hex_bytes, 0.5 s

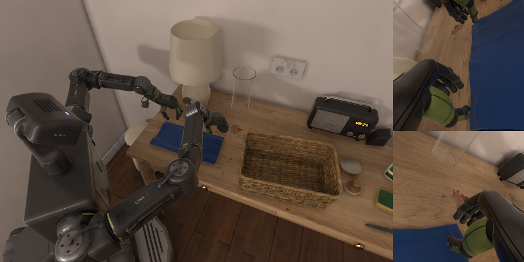R 66 803 747, 4 100 4, 84 -5 54, 32, tips 15 24 124, 21 70 125, 4 70 125, -12 71 122, -28 73 109. L -138 803 837, 6 100 1, -100 6 -5, 32, tips 15 -23 124, 21 -70 125, 4 -71 125, -13 -71 121, -27 -73 109. Camera 863, -2 73 68, 100 3 0

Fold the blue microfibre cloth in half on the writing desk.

83880A87A88D7C297DAAD8008008008008008008008008008008008008008008007DF7C487C79F874B14A99800800800800800800800800800800800800800800800
